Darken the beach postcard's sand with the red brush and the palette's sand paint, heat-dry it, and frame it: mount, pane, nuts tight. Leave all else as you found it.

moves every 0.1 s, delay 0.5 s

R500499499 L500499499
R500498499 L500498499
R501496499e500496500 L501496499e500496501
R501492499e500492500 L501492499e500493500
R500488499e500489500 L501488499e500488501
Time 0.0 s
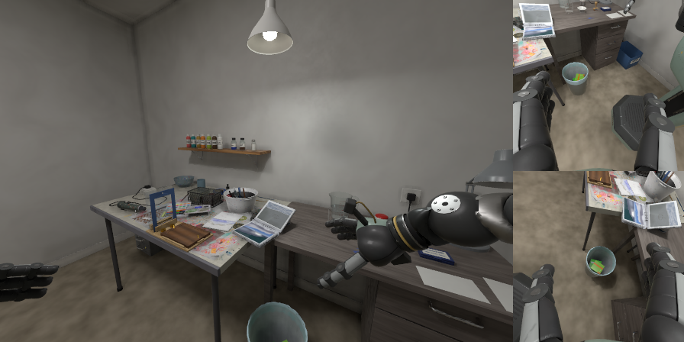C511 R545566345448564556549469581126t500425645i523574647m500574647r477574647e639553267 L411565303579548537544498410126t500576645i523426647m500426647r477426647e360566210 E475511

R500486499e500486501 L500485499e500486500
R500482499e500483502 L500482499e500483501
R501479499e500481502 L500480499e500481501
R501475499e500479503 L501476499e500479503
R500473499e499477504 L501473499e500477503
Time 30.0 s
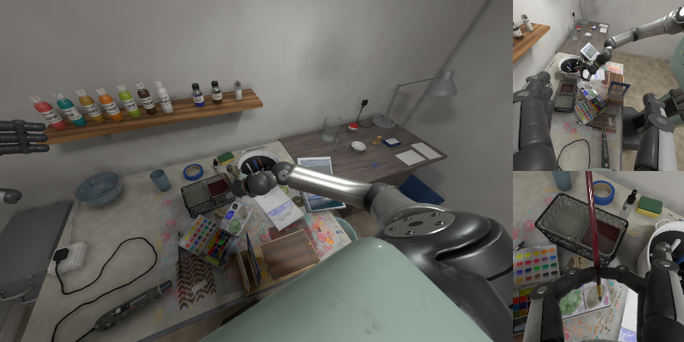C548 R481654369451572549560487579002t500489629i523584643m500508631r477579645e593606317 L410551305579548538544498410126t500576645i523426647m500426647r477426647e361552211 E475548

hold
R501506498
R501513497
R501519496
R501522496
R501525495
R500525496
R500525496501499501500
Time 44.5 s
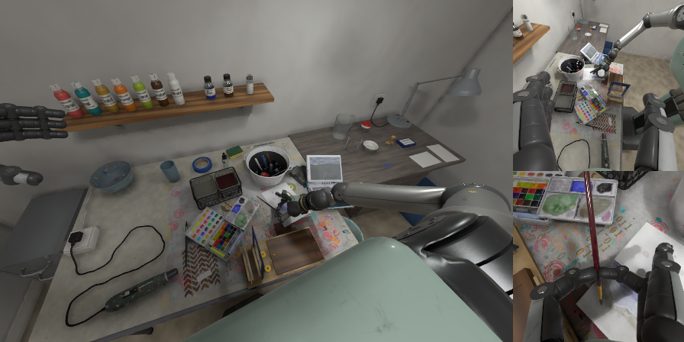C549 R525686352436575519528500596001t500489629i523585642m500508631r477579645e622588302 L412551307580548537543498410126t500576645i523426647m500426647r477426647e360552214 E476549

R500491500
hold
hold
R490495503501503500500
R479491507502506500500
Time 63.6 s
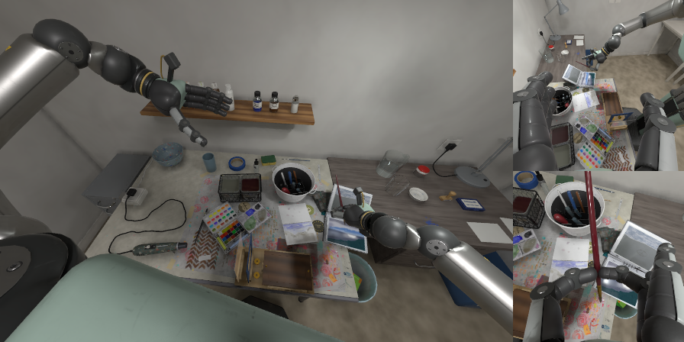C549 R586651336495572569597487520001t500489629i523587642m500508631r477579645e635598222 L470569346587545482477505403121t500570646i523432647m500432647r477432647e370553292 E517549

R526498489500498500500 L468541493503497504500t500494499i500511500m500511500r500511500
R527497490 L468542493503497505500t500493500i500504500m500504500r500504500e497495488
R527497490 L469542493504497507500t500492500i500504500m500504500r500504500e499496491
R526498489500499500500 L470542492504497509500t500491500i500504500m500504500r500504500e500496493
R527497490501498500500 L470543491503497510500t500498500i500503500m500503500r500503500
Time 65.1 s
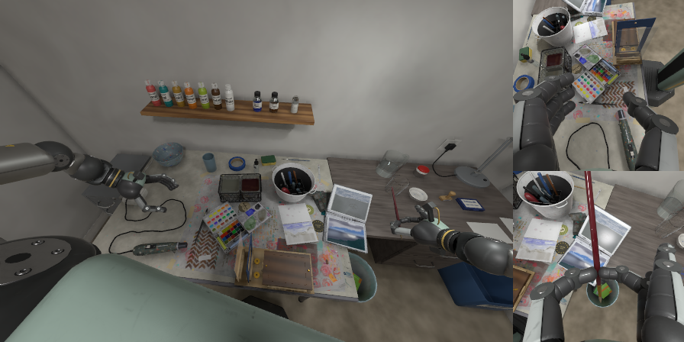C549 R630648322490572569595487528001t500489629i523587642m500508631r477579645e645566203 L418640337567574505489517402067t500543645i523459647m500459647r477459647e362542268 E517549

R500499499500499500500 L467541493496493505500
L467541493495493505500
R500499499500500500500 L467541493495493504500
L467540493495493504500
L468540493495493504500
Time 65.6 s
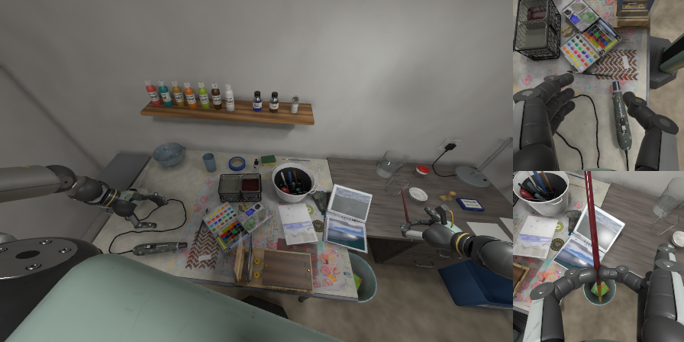C549 R634648320490572569595487528001t500489629i523587642m500508631r477579645e645563202 L402661333557582508494514401070t500545645i523457647m500457647r477457647e362545272 E517549

L473533495496494503500
L480524496497496503500
L489512497499498502500
L497503498500499501500
hold
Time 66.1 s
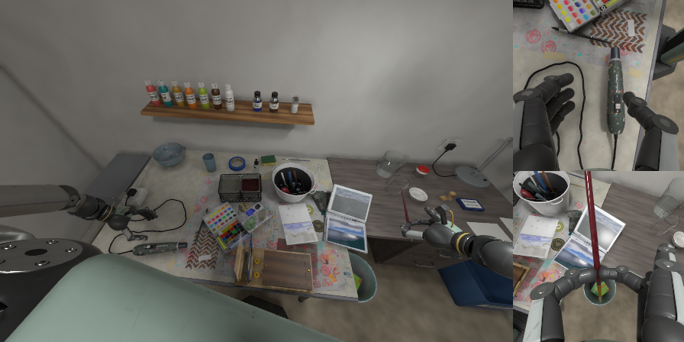C549 R634648320489572569595487528001t500489629i523587642m500508631r477579645e645563202 L382686329549587506508503400070t500545645i523457647m500457647r477457647e365559281 E517549

hold
hold
hold
hold
hold
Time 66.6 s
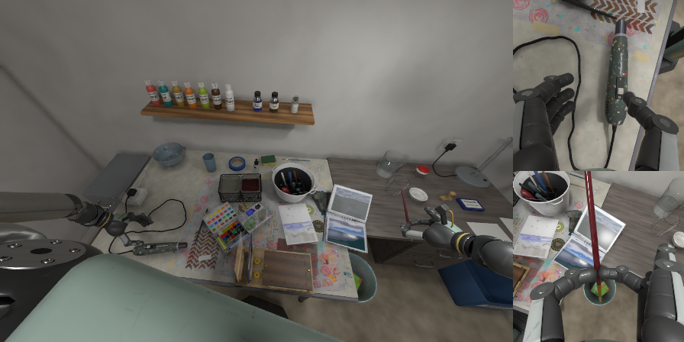C549 R634648320489572569595487528001t500489629i523587642m500508631r477579645e645563202 L376693328547588506512500401070t500545645i523457647m500457647r477457647e367565284 E517549

hold
L500505499
L500512499
L500518499
L500520499
L500516499500499500500
L500511499
R500499498 L503506500
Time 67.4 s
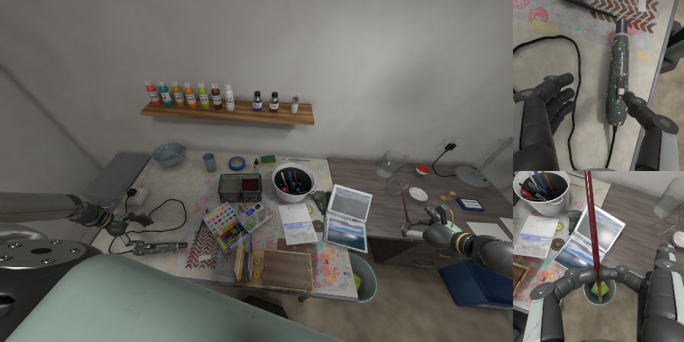C549 R634648320489572569595487528001t500489629i523587642m500508631r477579645e645563202 L376696328547588506512500401070t500545645i523457647m500457647r477457647e367567285 E517549

L506505499t500499500
L508505500
L509504501
L508501501t500500501
L507498500
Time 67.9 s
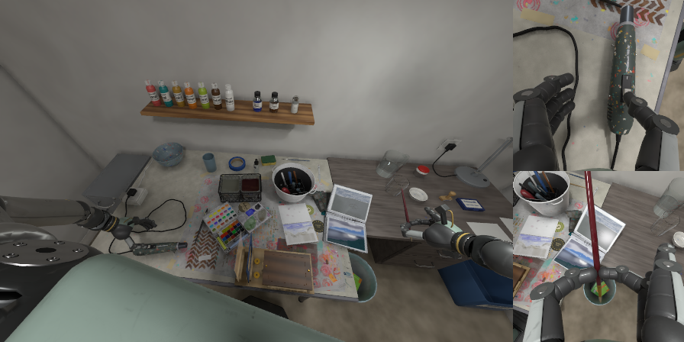C549 R634648320489572569595487528001t500489629i523587642m500508631r477579645e645563202 L376703328547588506513499401070t500545645i523457647m500457647r477457647e370573287 E517549

L506492498
L506488494501500502500t500501501i500498500m500498500r500498500
L510491484500500505500t500502500
L514496477500500506500
L514499476500500506500t500502500i500498500m500498500r500498500
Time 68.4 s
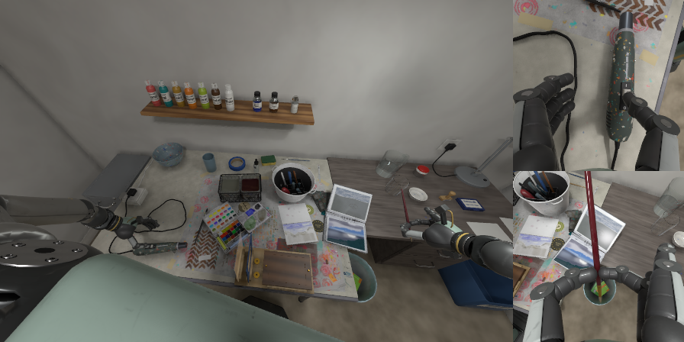C549 R634648320489572569595487528001t500489629i523587642m500508631r477579645e645563202 L380702329547588505513499401070t500545645i523457647m500457647r477457647e369572287 E517549

L511500482500500505500
L506501490
hold
hold
hold
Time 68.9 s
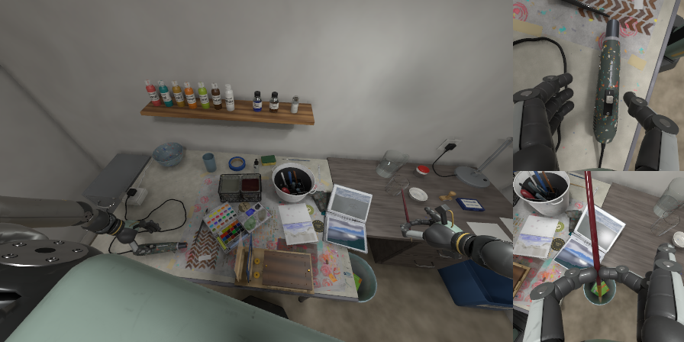C549 R634648320489572569595487528001t500489629i523587642m500508631r477579645e645563202 L385700322540591505513500401073t500546645i523456647m500456647r477456647e367565284 E517549

L500504499
L501510499
L500516500
L500519500
L500520499
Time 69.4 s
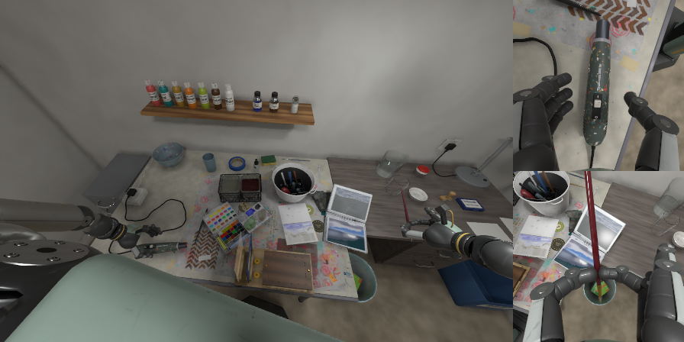C549 R634648320489572569595487528001t500489629i523587642m500508631r477579645e645563202 L387700318537593505513500401075t500547645i523455647m500455647r477455647e366563282 E517549

L500519499
L500516499
L500512499e506510507
L500506499
hold
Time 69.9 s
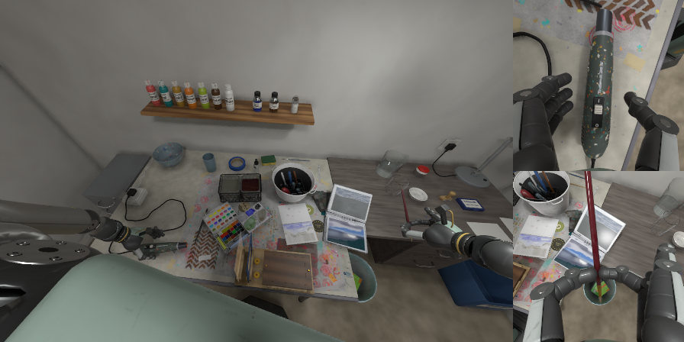C549 R634648320489572569595487528001t500489629i523587642m500508631r477579645e645563202 L387709319538593505513500401075t500547645i523454647m500454647r477454647e368571285 E517549

Lt500497500i500503500m500503500r500503500
Lt500494500i500507500m500507500r500507500
Lt500490500i500510500m500510500r500510500
Lt500489500i500511500m500511500r500512500
Lt500489500i500511500m500511500r500512500
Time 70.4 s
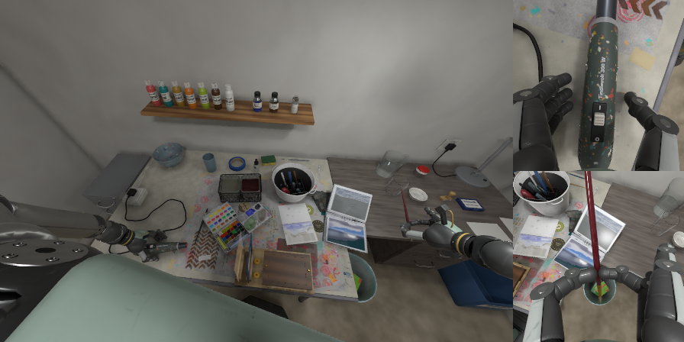C549 R634648320489572569595487528001t500489629i523587642m500508631r477579645e645563202 L387714319537593505513500401075t500547645i523454647m500454647r477455647e370575287 E517549

Lt500489500i500511500m500511500r500512500
Lt500495500i500505500m500505500r500511500
Lt500494500i500505500m500505500r500505500
Lt500499500r500505500
Lt500491498i500504499m500504499r500503499
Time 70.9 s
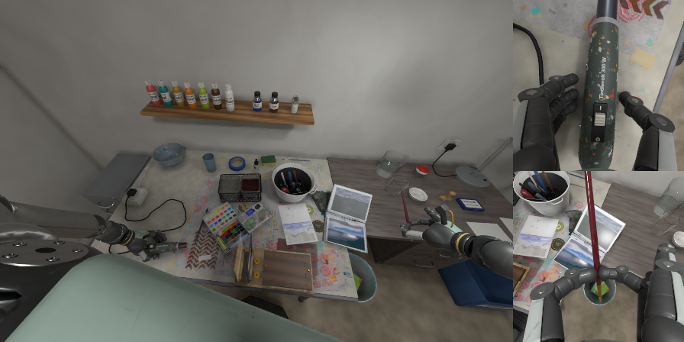C549 R634648320489572569595487528001t500489629i523587642m500508631r477579645e645563202 L387714319537593505513501401052t500536645i523467647m500467647r477464647e370575287 E517549

Lt500482494i500509497m500508497r500508498
Lt500476491i500512496m500512496r500510497
Lt500484494i500510497m500509497r500505499
Lt500488497i500510498m500509498r500501500
Lt500489497
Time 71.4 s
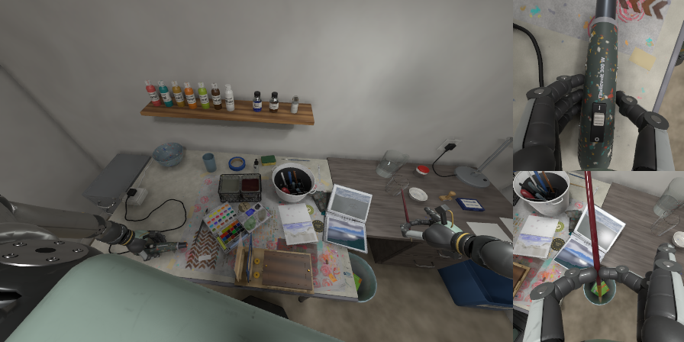C549 R634648320489572569595487528001t500489629i523587642m500508631r477579645e645563202 L387714319537593505513501401039t500530646i523473647m500474647r477472647e370575287 E517549

hold
Lt500489497
Li500509498m500508498
Lr500501500
L500497500t500490497
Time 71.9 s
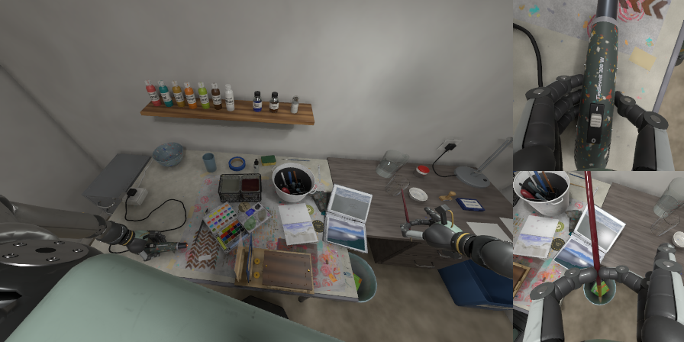C549 R634648320489572569595487528001t500489629i523587642m500508631r477579645e645563202 L387714319537593505513500401035t500527644i523473646m500474646r477476645e370575287 E517549

L500493500
L500487499t500489497
L500481499
L500473499
L500467499t500487497i500510498m500509498r500502500
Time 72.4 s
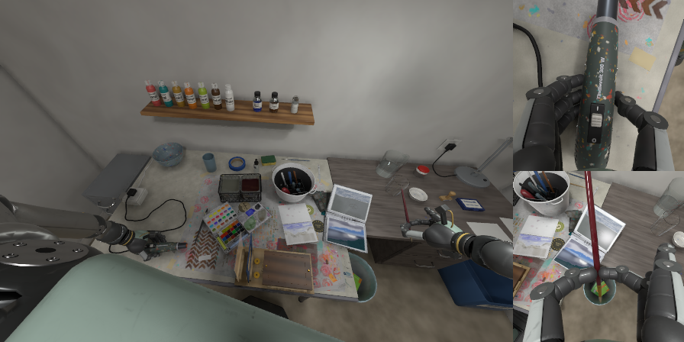C549 R634648320489572569595487528001t500489629i523587642m500508631r477579645e645563202 L387714318537593505513500401036t500527644i523473647m500474646r477476646e370575287 E517549

L500464499t500486496i500511498m500510498r500503500
L500463500t500485496m500511498
L500467499t500486496
L500473499t500487496m500510497
L500483499t500489497i500509497m500509497r500502499
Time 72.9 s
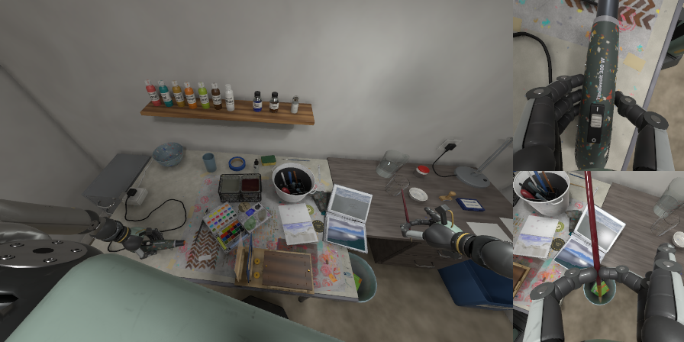C549 R634648320489572569595487528001t500489629i523587642m500508631r477579645e645563201 L387703318537593505513500401036t500528644i523474647m500474646r477476646e367565283 E517549

L500492499t500490498i500509498m500508498r500501500
L500497499t500491498i500508498
Lm500507498
Lr500501499
Li500507498
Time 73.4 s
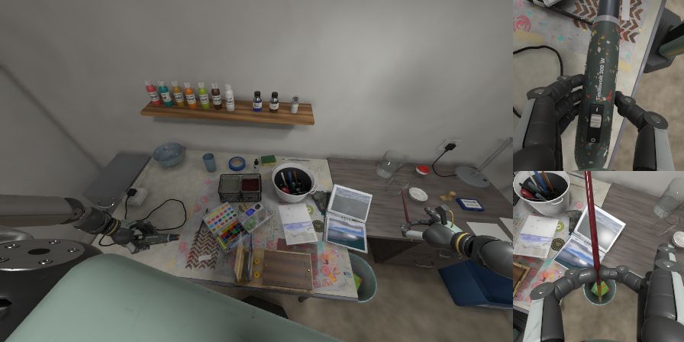C549 R634648320489572569595487528001t500489629i523587642m500508631r477579645e645563202 L387688319537593505513500401035t500527644i523474647m500474647r477476646e364554278 E517549

hold
hold
hold
Lt500489497i500508499m500508498r500502500
L500494498t500483495i500511498m500511497r500505499
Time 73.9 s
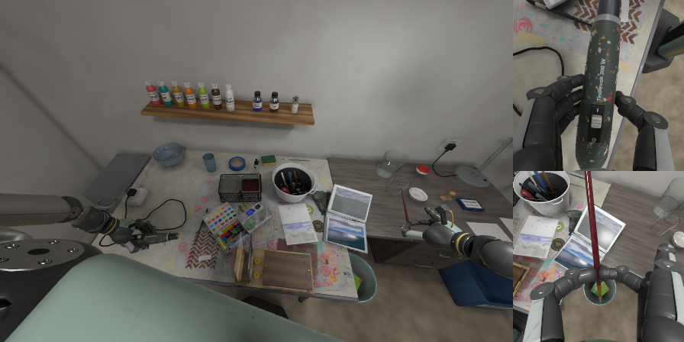C549 R634648320489572569595487528001t500489629i523587642m500508631r477579645e645563202 L387688319538593505513500401036t500528645i523474646m500474647r477475646e364553277 E517549

L500485498t500482495
L500476499t500477492i500514496m500514496r500508498
L502469500501501501500t500478492
L510468503503502501500t500478492i500515496m500515496r500508498
L520472507505504501500t500479493
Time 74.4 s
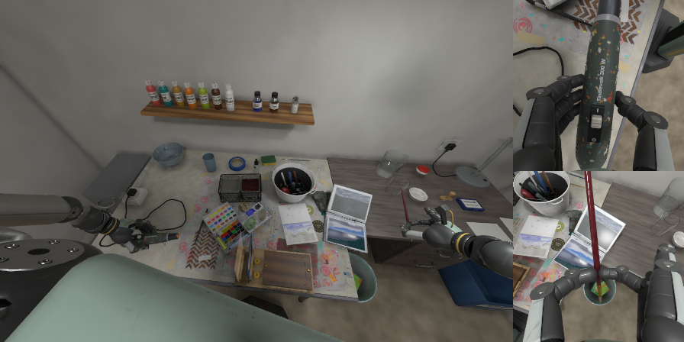C549 R634648320489572569595487528001t500489629i523587642m500508631r477579645e645563202 L387687318538593505513500401036t500528645i523474646m500474647r477475646e364553277 E517549

L532478510508507500500
L542483514511509501500e499498494
L548486517513509501500
L549487518513510501500t500481493i500514496m500514496r500506498
L548488517513509502500
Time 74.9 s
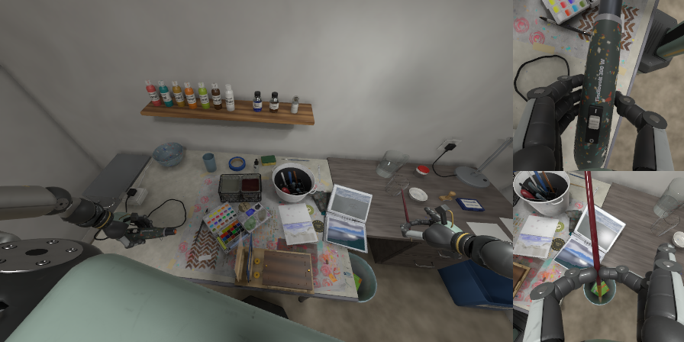C549 R634648320489572569595487528001t500489629i523587642m500508631r477579645e645563202 L390674320537593507511503401033t500526644i523475646m500475647r477476646e363545272 E517549

L548489519514508504500
L549491520513508505500
L548492521513507506500
L548493522513506507500
L547495522513505508500
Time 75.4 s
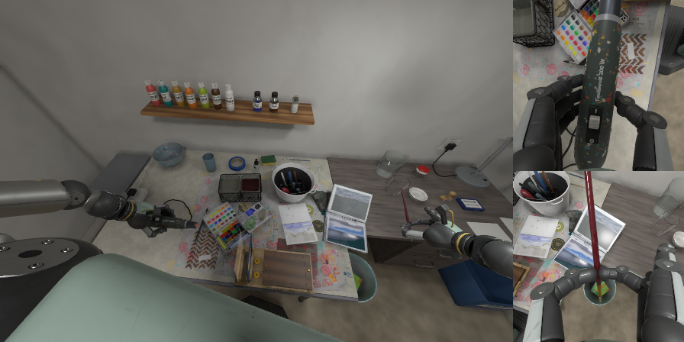C549 R634648320489572569595487528001t500489629i523587642m500508631r477579645e645563202 L416665330536591522492526404033t500526645i523475646m500475647r477476646e362544271 E517549

L548496523514505509500
L548497524514504510500
L549497522513504510500
L549499518512505511500e534539541
L548500513512506512500e540536540
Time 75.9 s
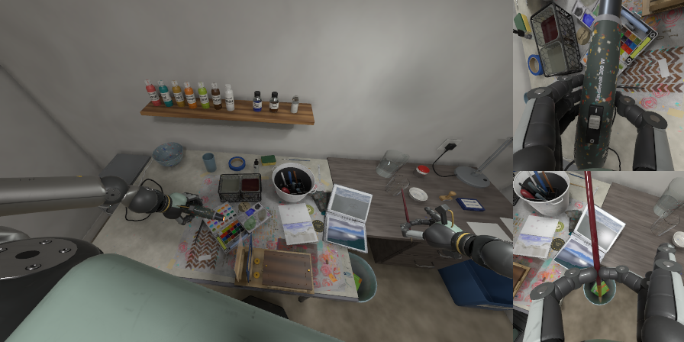C549 R634648320489572569595487528001t500489629i523587642m500508631r477579645e645563202 L442662343529587539476546415033t500526644i523475646m500475647r477477646e365557283 E517549

L548502508512506513500
L548504502511507514500
L550506498510508515500
L551508493509508516500
L550509487509508517500
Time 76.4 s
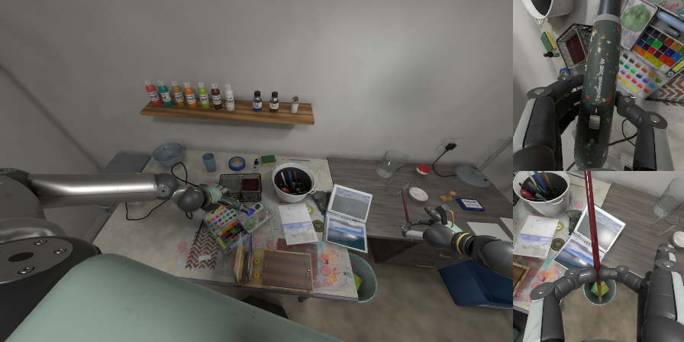C549 R634648320490572569595487528001t500489629i523587642m500508631r477579645e645563201 L468662355516580557458558430033t500526645i523475646m500475647r477477646e381578303 E517549

L550511484508509518500
L549511483508509518500
L544510484507509516500
L535508487506507513500
L521505491504504508500
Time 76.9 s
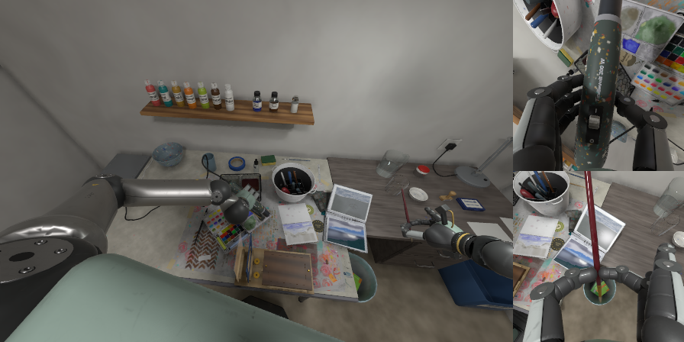C549 R634648320489572569595487528001t500489629i523587642m500508631r477579645e644562201 L492665354505573568435555447033t500526644i523475646m500475647r477477646e404597315 E517549

L509502495502502503500
hold
L498499499500501500500
hold
hold
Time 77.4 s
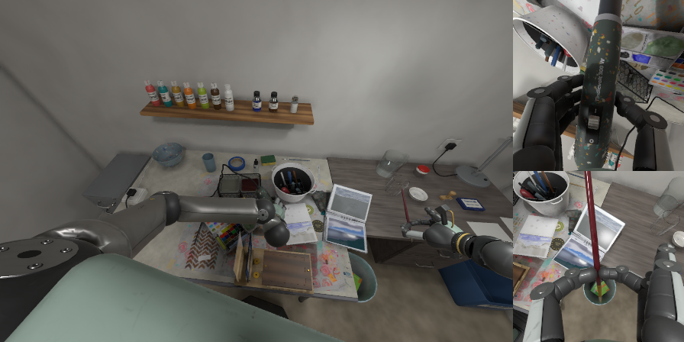C549 R633648320489572569595487528001t500489629i523587642m500508631r477579645e644562201 L516671347496564577415538464033t500526644i523475646m500475647r477477646e438615313 E517549

L501502498
L504506496
L507510495
L508511494
L508511494
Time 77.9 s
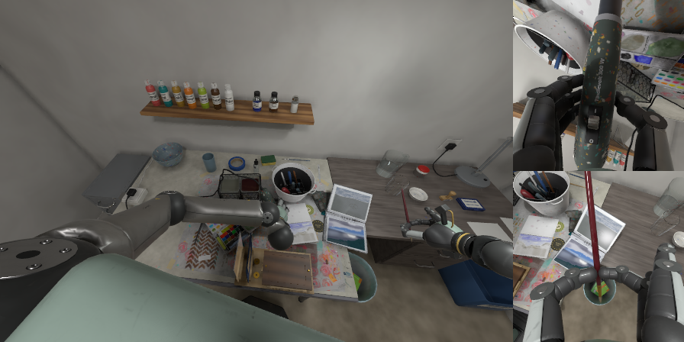C549 R634648320489572569595487528001t500489629i523587642m500508631r477579645e644562201 L517671347496563577414537465033t500526644i523475646m500475647r477477646e439614314 E517549

L507509495
L505504497
L503501498m500514495
L502499499
L502499500
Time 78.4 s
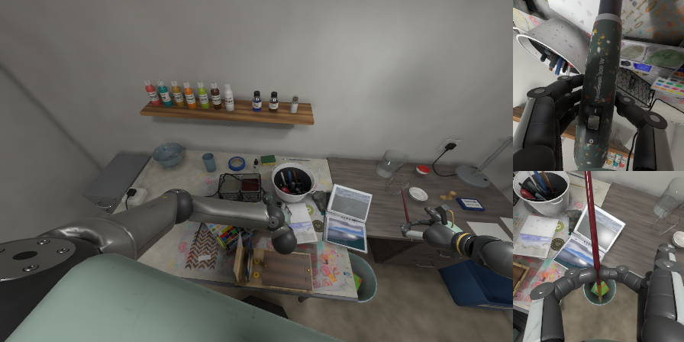C549 R634648320489572569595487528001t500489629i523587642m500508631r477579645e644562201 L521677345496563577414537465033t500526644i523475646m500475647r477477646e445613315 E517549

L502498500
L502498499t500480493i500514496m500514495
L502499499
L502499499
L502498499
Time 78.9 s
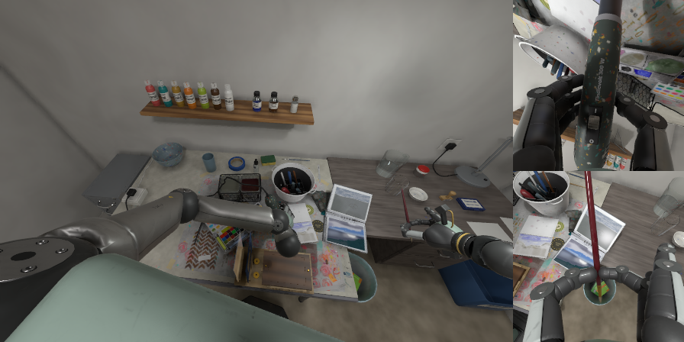C549 R633648320489572569595487528001t500489629i523587642m500508631r477579645e644562201 L523678345496563577414537465033t500526644i523475646m500476646r477477645e448613315 E517549

L503498500
L503499500
L502499499
L502498499
L502498499
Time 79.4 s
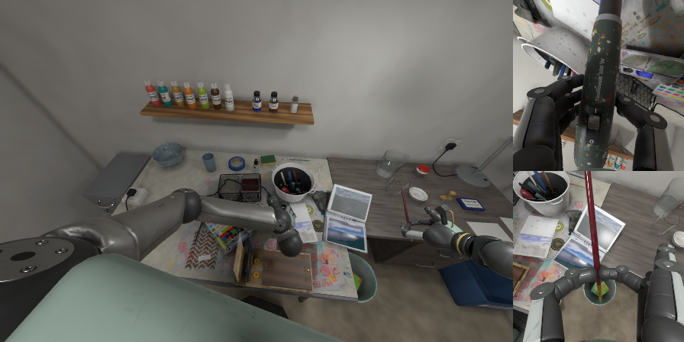C549 R633648320489572569595487528001t500489629i523587642m500508631r477579645e644562201 L525678345496563577414537465032t500526644i523475646m500476646r477477645e449613315 E517549

L502498499
L502499500
L502499500
L502498500
L502498499
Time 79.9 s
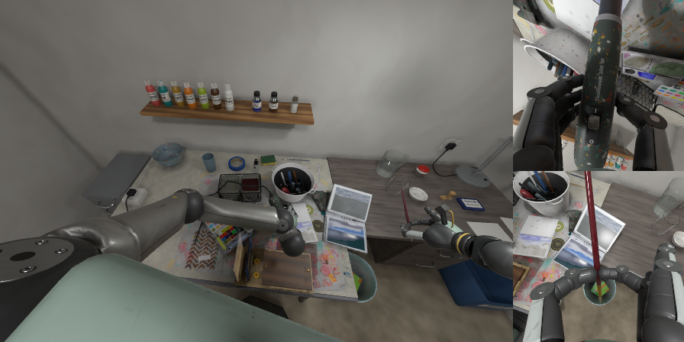C549 R633648320489572569595487528001t500489629i523587642m500508631r477579645e644562201 L527678345496563577414537465032t500526644i523475646m500476646r477477645e451613315 E517549

L502498499
L502499499
L503499500
L503498500
L503498499
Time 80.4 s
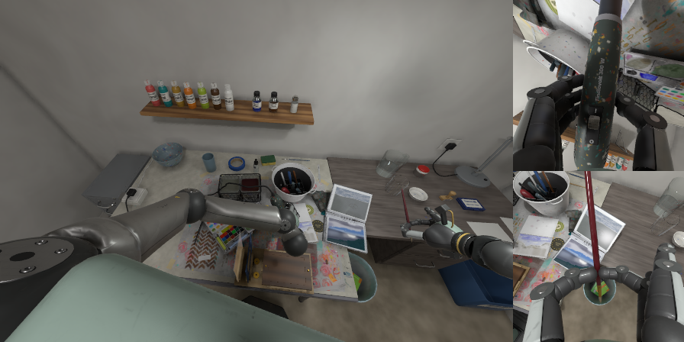C549 R633648320489572569595487528001t500489629i523587642m500508631r477579645e644562201 L529678345496563577414537465032t500526644i523475646m500476646r477477645e453613315 E517549

L502499499
L502499499
L502498500
L502498500
L502498500
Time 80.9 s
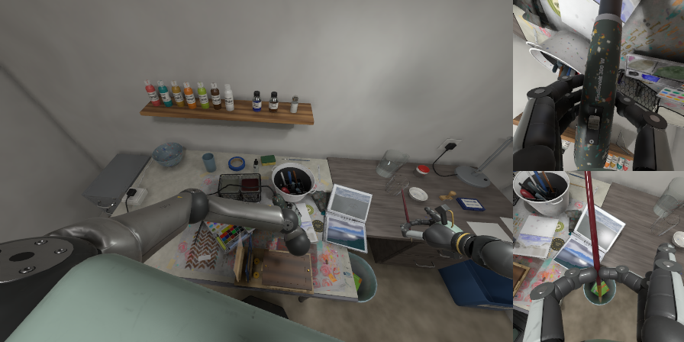C549 R633648320489572569595487528001t500489629i523587642m500508631r477579645e644562201 L531678345496563577414537465032t500526644i523475646m500476646r477477645e454613315 E517549

L503498499
L503499499
L502499499
L502498500
L502498500
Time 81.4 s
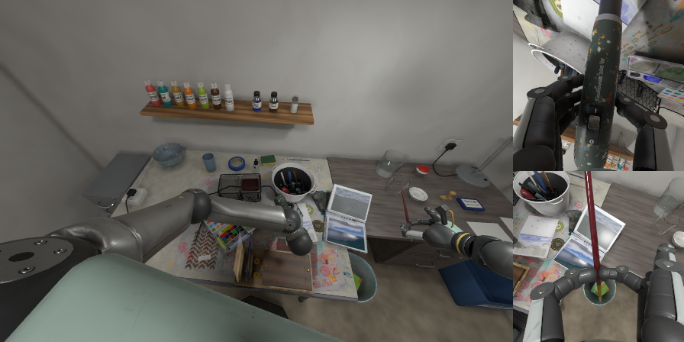C549 R633648320489572569595487528001t500489629i523587642m500508631r477579645e644562201 L532678346496563577414537465032t500526644i523475646m500476646r477477645e456613315 E517549

L502499499
L502499499
L502498499
L502498499
L502498499
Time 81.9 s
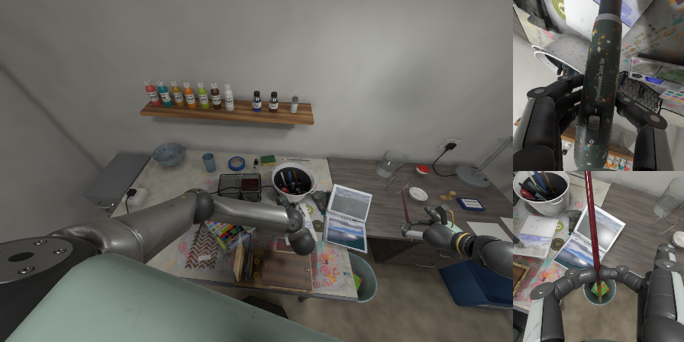C549 R633648320489572569595487528001t500489629i523587642m500508631r477579645e644562201 L534678346496563577414537465032t500526644i523475646m500476646r477477645e458613315 E517549

L502499500
L502499500
L502498499
L503498499
L503499499
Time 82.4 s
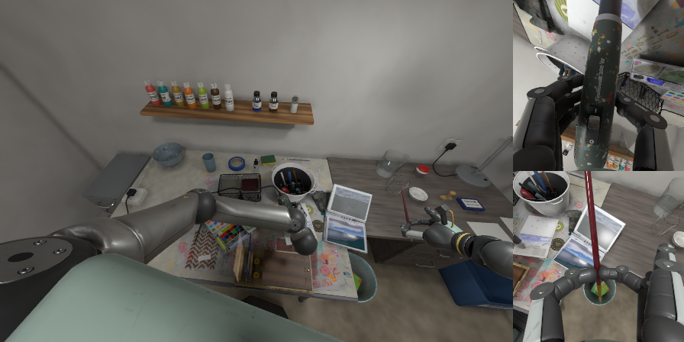C549 R633648320489572569595487528001t500489629i523587642m500508631r477579645e644562201 L536678346496564577414537465032t500526644i523475646m500476646r477477645e460612315 E517549

L502498499
L502498499
L502499500
L502499500
L502498499
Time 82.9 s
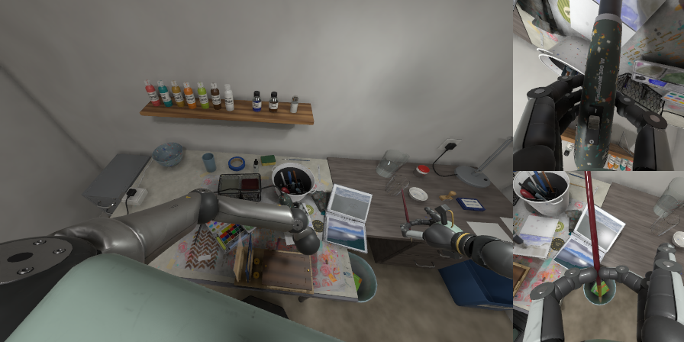C549 R633648320489572569595487528001t500489629i523587642m500508631r477579645e644562201 L538678346496563577414537465032t500526644i523475646m500476646r477477645e462612315 E517549

L502498499
Rt500507495m500488492 L502498499
L502499500
L503499500
L503498499
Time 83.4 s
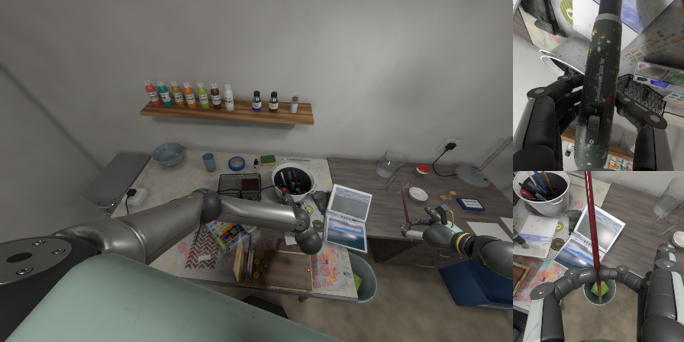C549 R633648320489572569595487528001t500489629i523587642m500508631r477579645e644562201 L540678346496563577414537465032t500526644i523475646m500476646r477477645e463612314 E517549

L503498499
L502498499
L502498500
L502498500e509498499
L502499500
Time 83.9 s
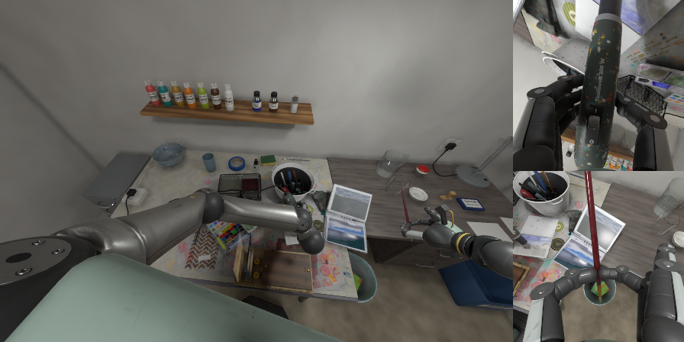C549 R633648320489572569595487528001t500489629i523587642m500508631r477579645e644562201 L542678347496563577414537465032t500526644i523475646m500476646r477477645e465611314 E517549

L502498499
L502498499i500515496m500515495r500504500
L502498499
hold
hold
